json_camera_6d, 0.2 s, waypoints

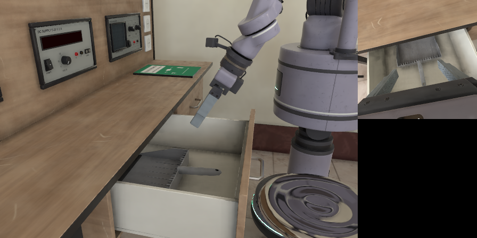R 60 -15 795, -48 76 44, 26 -36 90, 110. Camera 1083, -1 -93 -37
{"arm": {"position": [0.060, -0.015, 0.795], "rotation": [-0.838, -0.544, 0.030, 0.263, -0.356, 0.897], "gripper": 0.110}}

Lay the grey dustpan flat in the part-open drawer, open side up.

{"arm": {"position": [0.067, -0.039, 0.784], "rotation": [-0.840, -0.542, 0.031, 0.267, -0.364, 0.892], "gripper": 0.110}}
